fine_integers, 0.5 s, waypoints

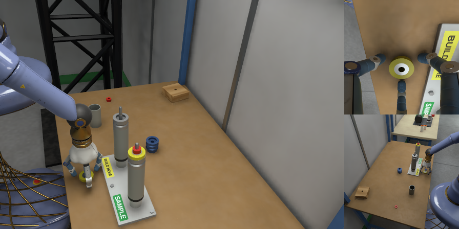R 279 -377 17, 0 0 -100, 86 -51 0, 69, tips 0 -43 146, 37 21 147, -37 21 147. Base. Camera 212 -1103 791, 37 72 -58, 91 -40 9
27948,-37735,1744,-27255,-15600,-11,6930,0,-4252,14640,3722,2092,14670,-3694,2148,14652,0,0,0

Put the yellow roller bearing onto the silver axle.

27937,-37752,1756,-27260,-15597,-6,5081,0,-3288,14646,2802,1623,14678,-2859,1699,14660,12,17,0
